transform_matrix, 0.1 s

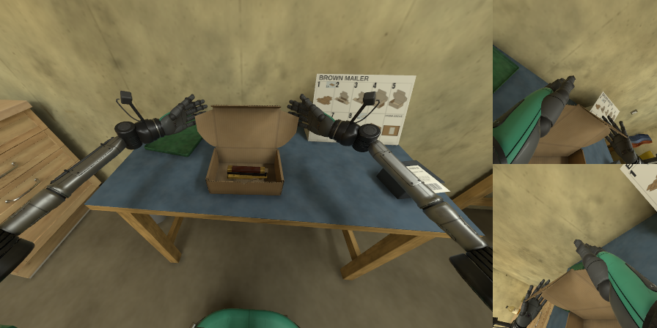R 642 -108 1032, 1 100 1, 100 -1 -7, 29, tips 56 104 74, 26 142 99, 4 153 102, -18 145 97, -39 120 88. L 639 166 1029, 5 -100 -1, -100 -5 6, 30, tips 55 -104 74, 27 -144 97, 5 -153 102, -18 -145 97, -40 -123 85. Base. Head 3 36. Camera 149 4 1287, 72 4 -69, 5 -100 -1
right matrix: 0.066 0.998 0.008 0.642 -0.006 -0.007 1.000 -0.108 0.998 -0.066 0.005 1.032; gripper: 0.029; thumb: 0.056 0.104 0.074; index: 0.026 0.142 0.099; middle: 0.004 0.153 0.102; ring: -0.018 0.145 0.097; little: -0.039 0.120 0.088
left matrix: 0.060 -0.997 0.046 0.639 -0.009 -0.047 -0.999 0.166 0.998 0.059 -0.012 1.029; gripper: 0.030; thumb: 0.055 -0.104 0.074; index: 0.027 -0.144 0.097; middle: 0.005 -0.153 0.102; ring: -0.018 -0.145 0.097; little: -0.040 -0.123 0.085
base: 0.000 0.000 0.000
head: 0.046 0.627

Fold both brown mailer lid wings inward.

right matrix: 0.065 0.998 0.013 0.627 -0.004 -0.013 1.000 -0.097 0.998 -0.065 0.003 1.034; gripper: 0.028; index: 0.026 0.144 0.096; little: -0.040 0.122 0.085
left matrix: 0.058 -0.997 0.051 0.625 -0.010 -0.052 -0.999 0.155 0.998 0.058 -0.013 1.031; index: 0.027 -0.143 0.097
